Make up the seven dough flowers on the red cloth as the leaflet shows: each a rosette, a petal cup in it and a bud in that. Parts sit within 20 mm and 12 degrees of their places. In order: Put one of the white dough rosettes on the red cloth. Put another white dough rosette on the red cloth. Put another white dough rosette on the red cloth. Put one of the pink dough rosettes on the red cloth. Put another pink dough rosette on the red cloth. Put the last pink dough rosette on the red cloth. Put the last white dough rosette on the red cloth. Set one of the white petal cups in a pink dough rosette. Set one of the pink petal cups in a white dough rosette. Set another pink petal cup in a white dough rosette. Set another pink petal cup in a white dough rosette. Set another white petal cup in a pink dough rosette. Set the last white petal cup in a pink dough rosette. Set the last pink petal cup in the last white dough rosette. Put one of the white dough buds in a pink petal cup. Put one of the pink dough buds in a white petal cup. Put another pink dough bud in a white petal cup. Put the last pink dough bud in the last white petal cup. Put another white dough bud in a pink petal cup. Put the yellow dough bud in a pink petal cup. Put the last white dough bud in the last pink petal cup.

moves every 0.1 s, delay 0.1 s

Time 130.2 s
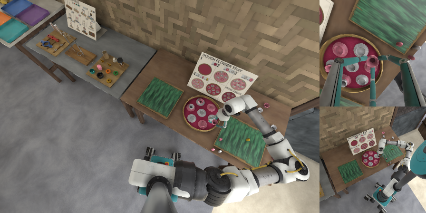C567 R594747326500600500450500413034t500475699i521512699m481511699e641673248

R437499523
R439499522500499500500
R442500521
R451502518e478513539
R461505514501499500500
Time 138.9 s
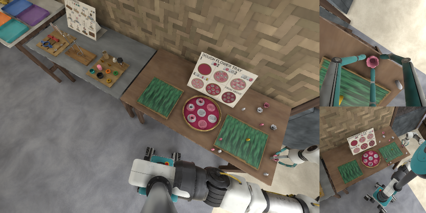C567 R700765265500600499452499412051t500468700i528516700m472516699e640649211

Rt500505500i496497500m504498500
hold
Rt500505500i496497500m504498500
Rt500505500i495498500m504498500
Rt500505500i495498500m504498500
Rt500505500i495498500m503498500
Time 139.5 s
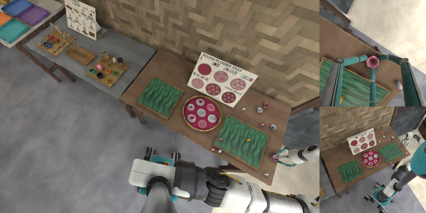C567 R700765265500600499452499412038t500475700i522513700m478513699e640649211

Rt500501500i499499500m500499500
Rt500505498i494496498m506496498
Rt500509497i489493496m512493496
R498499500t500511496i486492495m515491495
R498494500t500510497
R498484500
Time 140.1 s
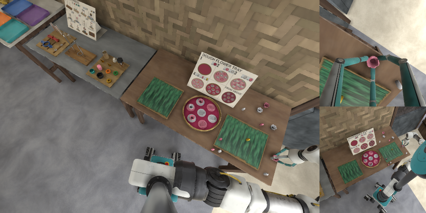C567 R700765265500600499452499412034t500478699i520511699m479513699e640649211

R498473499
R498466499
R499470499
R498481500
hold
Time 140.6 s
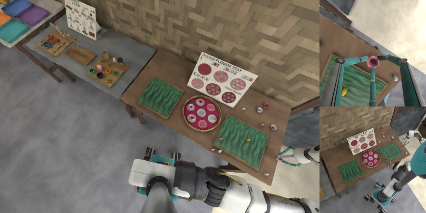C567 R700754265500600500452500412033t500478699i520511699m479513699e639645208

R499497499
hold
R499498499
R497497500
R493489503t500509498i486494496
R486481508500501500500
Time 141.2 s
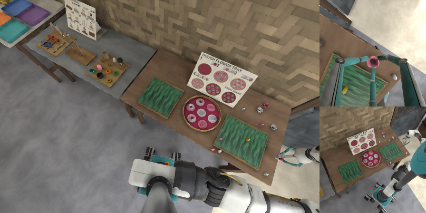C567 R699753265500600499452499412033t500478699i520511699m479513699e639644208

R473480518501502500500
R460484527e499498497
R451491533500502500500e500501500
R447495537500502501500e502504505
R445498538500503501500e503507507
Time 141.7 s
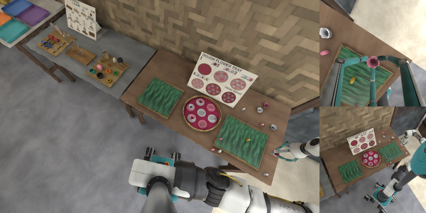C567 R688747274500600500450500413034t500478699i519512699m478513699e638641205

R444498539
R444498539500502500500
R444498539500502500500
R443499539m515493496
R444498538500502501500
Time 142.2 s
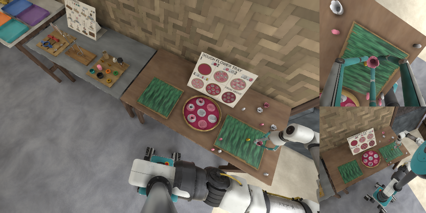C567 R665747290500600500447500415034t500478699i519512699m478513699e639644209

R444498538500502501500
R444498538500502501500
R444498539500502500500
R444498539500502500500
R444498538500502500500
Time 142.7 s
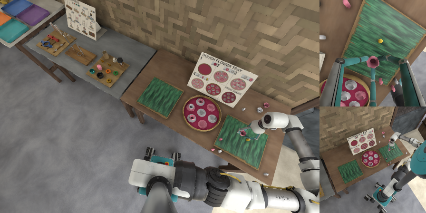C567 R641747307499600500445500417033t500478699i519512699m479513699e642654220

R444498538500502500500
R444498538500502500500
R444498539501502500500e495528548
R444499539501502500500e493526548
R444498538501502500500m515491495e490523550
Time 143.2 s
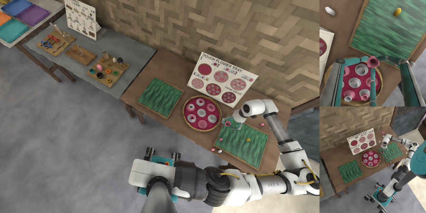C567 R618747324499600500442499418033t500478699i519512699m479513699e642668239

R444498538500502500500
R444498538500502500500
R446499537500502500500
R449500535500502500500
R456502529501502500500
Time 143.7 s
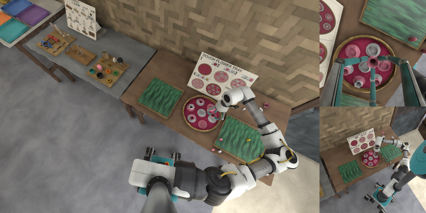C567 R594747340499600500440500420033t500478699i519512699m479513699e636678262

R465504522501502499500
R479508513
R490511506
R497509501
hold
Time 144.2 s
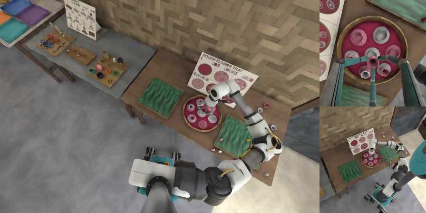C567 R582749349500600500438500422033t500478699i519512699m479513699e630683274

hold
hold
R500508500t499508498i486495496m515492495
R502517501499501500500
R502524501
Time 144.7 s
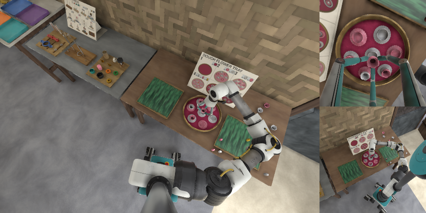C567 R582752350500600501438501422033t500478699i519512699m479513699e630684274

R500524501
R499520499
R498513499
R499507499
hold
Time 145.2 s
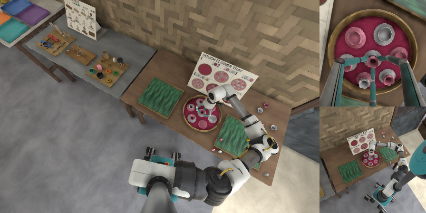C567 R582761350500600500437500422034t500478699i519512699m478513699e629687274

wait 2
R499499499t500504499i493497498m508496498
R499498499t500499500i500500501m501500500
Ri501501500m499500500
R499497500t500498500i501501500m499501500
R499491500t500498500i502501499m498501500
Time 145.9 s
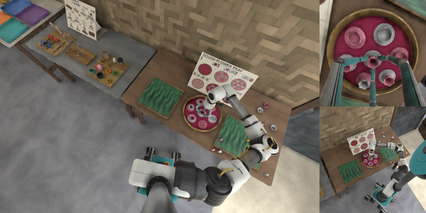C567 R582762350500600500437500422036t500477699i520513700m477514699e629687274

R500482499t500497500i502501500m498501500
R503470498t500491500i508504500m493504500
R510461497m495503500
R523459494i506503500m496502500
R537464491t500498500i503501500
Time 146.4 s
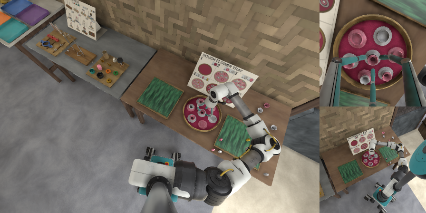C567 R584753349500600500437500422052t500468699i527516699m471517699e630684273

R549474488
R555484486
R558492485
R558496485
R559498485
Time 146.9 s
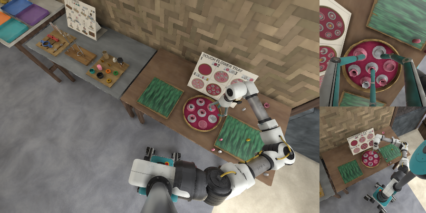C567 R604743345500600500437500422055t500466699i530517699m470517699e637677262

R559499485
R559498486
R559499485500500500500
R558498485
R557499486
